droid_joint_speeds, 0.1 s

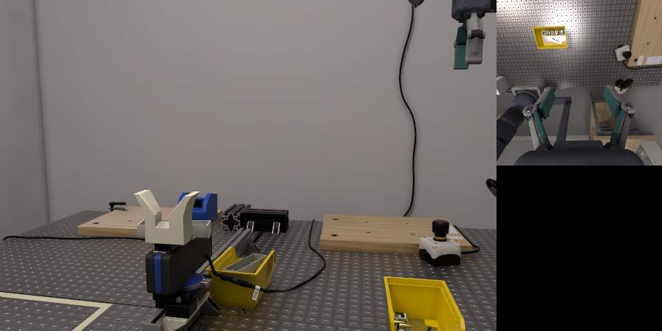R joints 45 9 -11 78 3 93 -56, 333 -304 1260, 2 0 -100, 1 -100 0, 83. Camera 515 593 1182, 24 -96 -12, -97 -24 -1

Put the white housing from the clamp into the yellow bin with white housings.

[-0.30, 0.03, 0.20, 0.25, 0.10, -0.37, 0.38, 0.55]
